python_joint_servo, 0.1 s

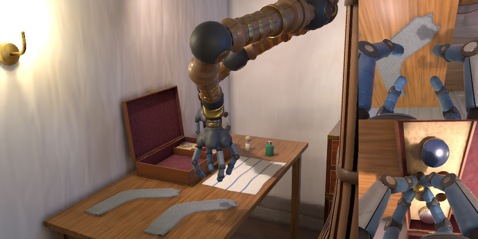R joints -46 70 116 93 109 63 89, 634 -277 871, -2 -9 -100, 81 59 -7, 16, tips 0 -15 179, 17 0 179, 1 20 179, -19 0 179. L joints 66 85 -135 131 53 -62 112, 406 302 929, 0 0 -100, -82 -58 0, 80, tips 0 50 179, 49 0 179, 0 -49 179, -49 0 179. Torso joints 523. Base. Camera -35 1590 1484, 40 -88 -25, -92 -40 -5
right.servo_j([-0.808, 1.226, 2.024, 1.621, 1.905, 1.100, 1.560])
right.gripper.move(0.016)
right.move_thumb(0.000, -0.015, 0.179)
right.move_index(0.017, 0.000, 0.179)
right.move_middle(0.001, 0.020, 0.179)
right.move_ring(-0.019, 0.000, 0.179)
left.servo_j([1.150, 1.480, -2.353, 2.282, 0.928, -1.083, 1.954])
left.gripper.move(0.080)
left.move_thumb(0.000, 0.050, 0.179)
left.move_index(0.049, 0.000, 0.179)
left.move_middle(0.000, -0.049, 0.179)
left.move_ring(-0.049, 0.000, 0.179)
torso.move(0.523)
base.move(0.000, 0.000, 0.000)

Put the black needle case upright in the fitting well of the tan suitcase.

right.servo_j([-0.802, 1.210, 2.036, 1.599, 1.916, 1.083, 1.566])
right.gripper.move(0.001)
right.move_thumb(0.000, -0.006, 0.174)
right.move_index(0.004, 0.000, 0.172)
right.move_middle(0.000, 0.004, 0.171)
right.move_ring(-0.005, -0.001, 0.172)
left.gripper.move(0.079)
left.move_index(0.050, 0.000, 0.179)
